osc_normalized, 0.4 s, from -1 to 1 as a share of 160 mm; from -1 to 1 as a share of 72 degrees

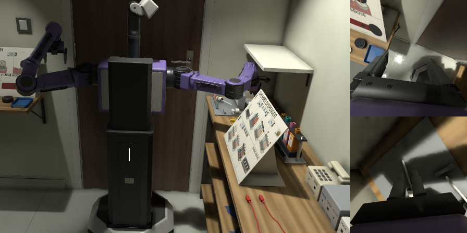R 248 -728 67, 8 -41 -91, -89 39 -25, 20. L 257 449 252, 41 14 -90, 19 -98 -7, 94. Base. Camera -1715 -136 828, 91 -5 -41, -3 -100 5

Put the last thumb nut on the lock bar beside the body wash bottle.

[0.029, 0.042, -0.025, 0.116, -0.072, 0.108, 0.57, 0.000, 0.000, 0.000, 0.000, 0.000, 0.000, -1.00, 0.000, 0.000, 0.000]
